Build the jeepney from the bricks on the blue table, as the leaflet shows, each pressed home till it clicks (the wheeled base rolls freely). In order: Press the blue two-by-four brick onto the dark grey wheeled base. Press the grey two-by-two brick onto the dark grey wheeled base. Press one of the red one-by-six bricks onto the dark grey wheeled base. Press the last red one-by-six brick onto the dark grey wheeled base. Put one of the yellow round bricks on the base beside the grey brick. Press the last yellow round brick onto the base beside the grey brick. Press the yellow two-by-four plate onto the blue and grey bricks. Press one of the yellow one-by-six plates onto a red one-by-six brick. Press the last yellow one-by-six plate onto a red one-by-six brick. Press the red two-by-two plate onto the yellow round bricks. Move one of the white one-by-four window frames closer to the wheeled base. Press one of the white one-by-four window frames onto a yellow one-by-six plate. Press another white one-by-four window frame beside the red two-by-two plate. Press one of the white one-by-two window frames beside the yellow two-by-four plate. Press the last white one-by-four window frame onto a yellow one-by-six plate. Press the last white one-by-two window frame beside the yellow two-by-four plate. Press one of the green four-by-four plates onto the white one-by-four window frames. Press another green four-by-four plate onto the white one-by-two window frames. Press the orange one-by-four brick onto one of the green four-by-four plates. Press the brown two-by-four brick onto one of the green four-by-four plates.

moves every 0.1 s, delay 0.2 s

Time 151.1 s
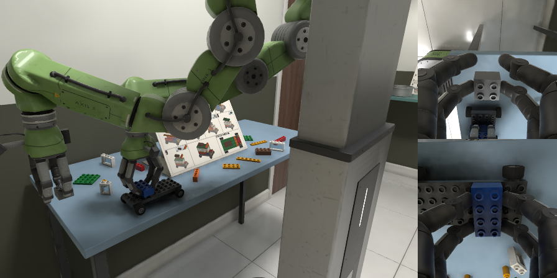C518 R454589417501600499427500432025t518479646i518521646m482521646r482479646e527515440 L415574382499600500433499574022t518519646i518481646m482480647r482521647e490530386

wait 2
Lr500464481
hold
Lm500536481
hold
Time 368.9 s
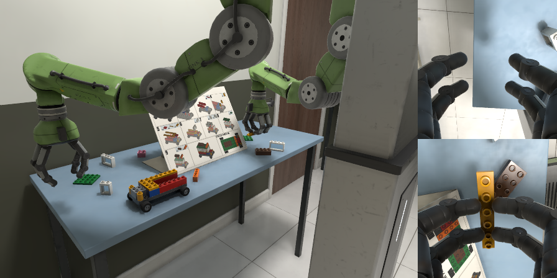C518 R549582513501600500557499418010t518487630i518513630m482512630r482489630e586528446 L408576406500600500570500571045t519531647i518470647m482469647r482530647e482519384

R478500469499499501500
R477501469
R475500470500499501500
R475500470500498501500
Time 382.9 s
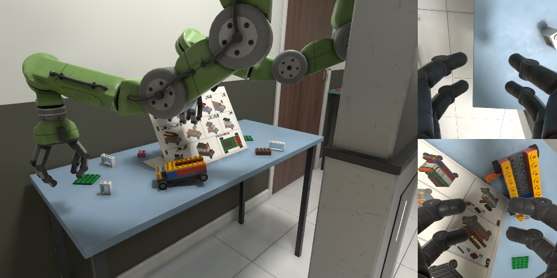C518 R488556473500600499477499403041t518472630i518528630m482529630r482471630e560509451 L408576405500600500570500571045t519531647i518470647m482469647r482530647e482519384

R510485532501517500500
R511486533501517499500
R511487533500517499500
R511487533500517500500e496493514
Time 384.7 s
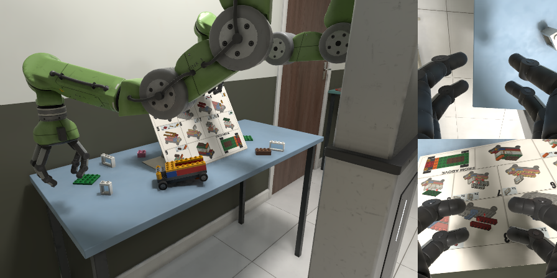C518 R499540511500600499419500441041t518472630i518528630m482529630r482471630e558498465 L408576406500600500570500571045t519531647i518470647m482469647r482530647e482519384

R501478499e499481501 L501478500e499481500
R502475499e499477501 L502475499e499479500
R502475499e499477501 L502475499e499478500
R501477500e499478501 L501477499e499477500
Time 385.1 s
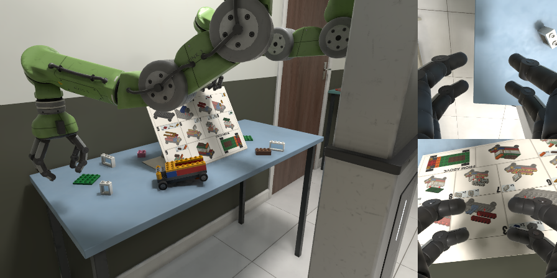C518 R499534511500600499419500441041t518472630i518528630m482529630r482471630e558491465 L408569406500600500570500571045t519531647i518470647m482469647r482530647e482512384

R501478500e499478501 L501477500e499477501
R501481500e499479501 L501480500e499478501
R502488500e500486500 L501488500e499484500
hold
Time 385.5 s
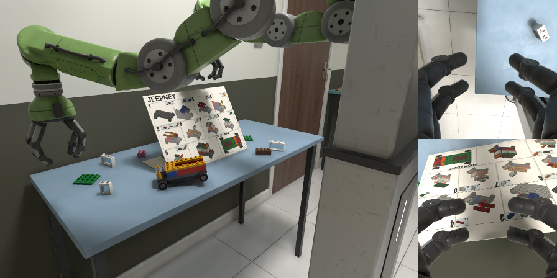C518 R499524511500600499419500441041t518472630i518528630m482529630r482471630e558481465 L408559405500600500570500571045t519531647i518470647m482469647r482530647e482503384

hold
hold
L501498500
hold
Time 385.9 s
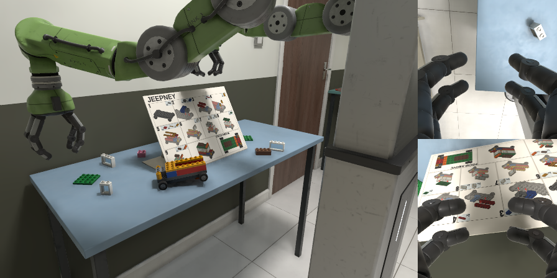C518 R499522511500600499419500441041t518472630i518528630m482529630r482471630e558480465 L408558405500600500570500571045t519531647i518470647m482469647r482530647e482501384

L504499501500499500500t500501500i500499500m500499500r500501500
L508500503500497500500
L515501507500493499500t500502500i500497500m500498500r500503500
L524503511500489498500
L531505515500486498500t500503500i500496500m500496500r500504500
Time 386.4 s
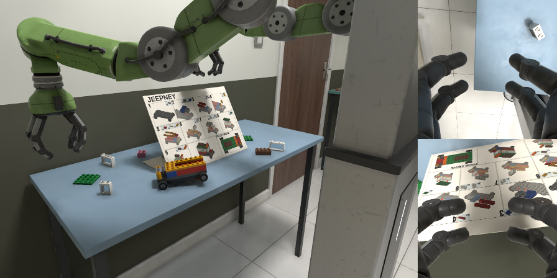C518 R499522511500600499419500441041t518472630i518528630m482529630r482471630e558480465 L410558406501600500568500574046t519532647i518469647m482469647r482531647e484502384

L535505518501484498500t500503500m500497500
L537505519501484498500t500504500i500496500m500496500r500504500
L537506519500483497500m500497500
L537507519500483497500t500504500i500496500m500496500r500504500
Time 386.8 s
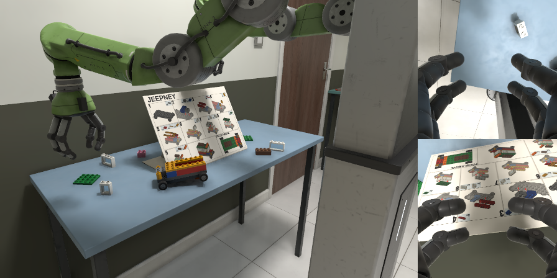C518 R499522511500600499419500441041t518472630i518528630m482529630r482471630e558480465 L423560413503600501551497586053t519535647i518465647m482465647r482535647e493506384

L537506519500483497500
L537506519500483496500t500504500i500496500m500495500r500504500
L537506519499483496500
L537506519499483497500t500504500i500495500m500496500r500505500
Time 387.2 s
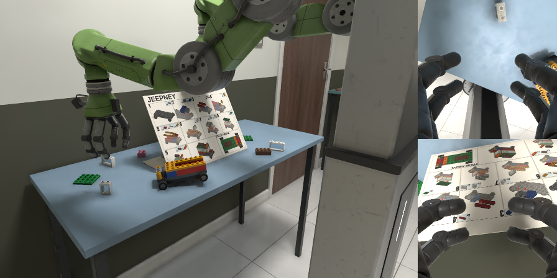C518 R499522511500600499419500441041t518472630i518528630m482529630r482471630e558480465 L440563422507600502525496597062t519539647i518461647m482461647r482539647e502508382

L536506519499483497500m500497500
L536507518500483497500t500504500i500496500m500496500r500504500
L535507519500485497500m500497500
L533509519499487497500t500503500i500497500m500497500r500503500
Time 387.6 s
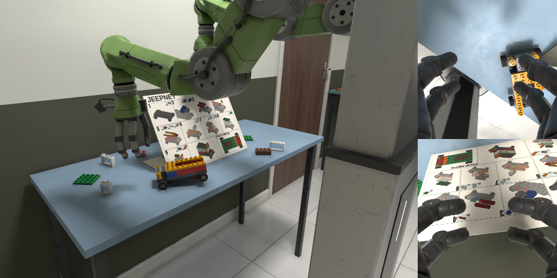C518 R499522511500600499419500441041t518472630i518528630m482529630r482471630e558480465 L454566429510599502503498600069t519543647i518457647m482458647r482543647e508511380

L529510519499490498500r500502500
L524511518500493499500
L521512518501496499500
L518512516
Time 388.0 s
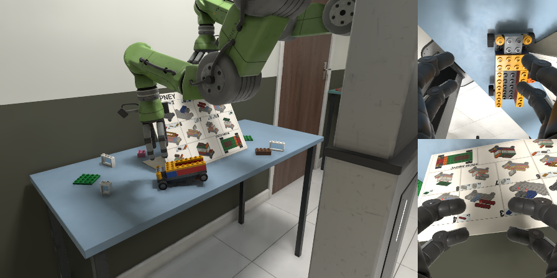C518 R499522511500600499419500441041t518472630i518528630m482529630r482471630e558480465 L467570438512599502485500599075t519546647i518455647m482455647r482545647e511513380

L516512515
L514512514
L512511513
L510509509
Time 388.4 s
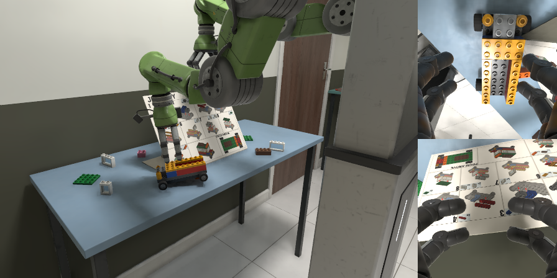C518 R499522512500600499419500441041t518472630i518528630m482529630r482471630e558480465 L475576445513599503483499599075t519546647i518454647m482454647r482546647e511514381

L507505507
L505503503
hold
hold
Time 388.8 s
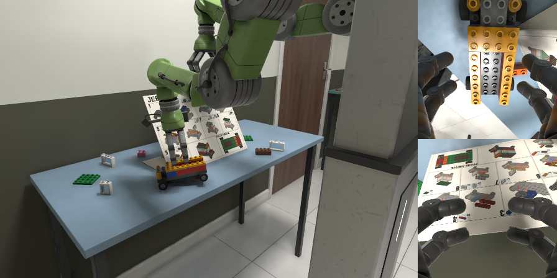C518 R499522512500600499419499441041t518472630i518528630m482529630r482471630e558480465 L478579449513599503483499599075t519546647i518454647m482454647r482546647e511515382

hold
L501501500
L501503500
L501505500
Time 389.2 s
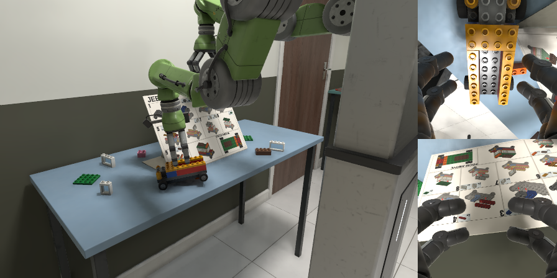C518 R499522511500600499419499441041t518472630i518528630m482529630r482471630e558480465 L478579449513599503483499599075t519546647i518454647m482454647r482546647e511515382

L501507500
L502510500
L502511500
L502511501500500500500
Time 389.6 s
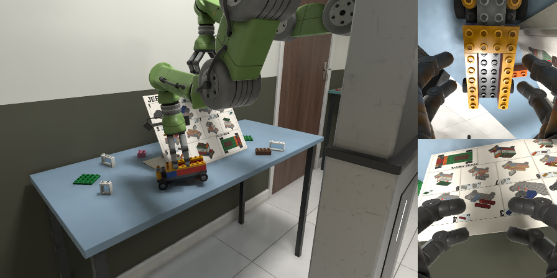C518 R499522512500600499419499441041t518472630i518528630m482529630r482471630e558480465 L478583449513599503483499599075t519546647i518454647m482454647r482546647e511515382

L502511500
L502511500
L502511501
L503511500
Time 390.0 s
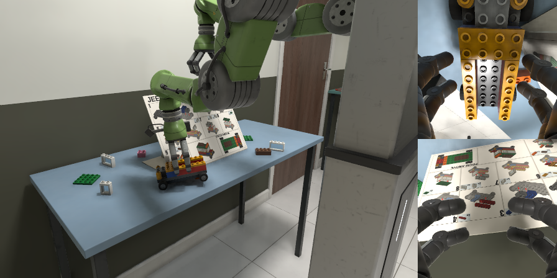C518 R499522512500600499419499441041t518472630i518528630m482529630r482471630e558480465 L479588450513599503483499599075t519546647i518454647m482454647r482546647e510516383

L502509500
L501506500
L501504500
hold
